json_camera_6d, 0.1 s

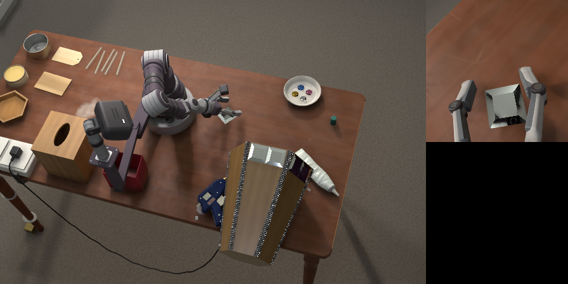R 57 -110 1804, 65 -4 76, 57 68 -46, 53. Camera 1523, -9 -51 -86
{"arm": {"position": [0.057, -0.110, 1.804], "rotation": [0.496, -0.736, -0.462, 0.575, 0.676, -0.461], "gripper": 0.053}}

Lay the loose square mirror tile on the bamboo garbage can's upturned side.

{"arm": {"position": [0.054, -0.107, 1.805], "rotation": [0.496, -0.728, -0.473, 0.560, 0.685, -0.466], "gripper": 0.053}}
